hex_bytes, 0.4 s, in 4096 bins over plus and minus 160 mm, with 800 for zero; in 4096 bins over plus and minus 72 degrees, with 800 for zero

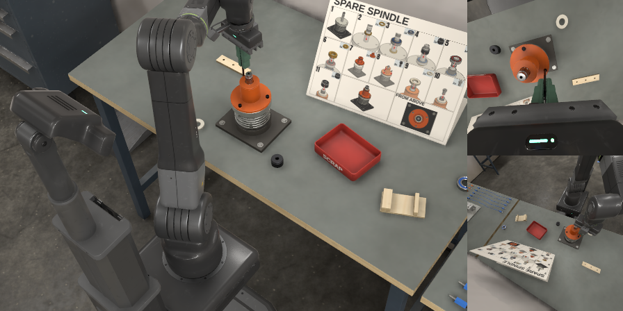R -70 1148 1225, -1 100 -2, -66 1 75, 4. Base. Camera 1349, -7 78 62, 100 9 0

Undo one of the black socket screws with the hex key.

8147C88037E6807D9FFF8800800800
